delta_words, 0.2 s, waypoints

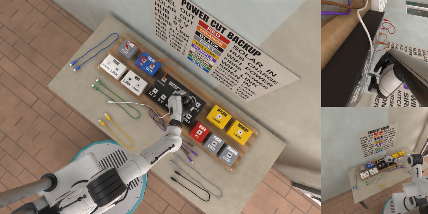R 160 1177 232, 75 44 50, -53 -4 84, 5, tips 25 47 155, 25 86 156, 9 61 102, -14 58 92, -31 56 82. Base. Camera 1277, 0 99 15, 100 0 0

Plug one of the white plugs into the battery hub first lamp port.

R right 0 close 1t500500500i500499500m500500502r500500501l500500502
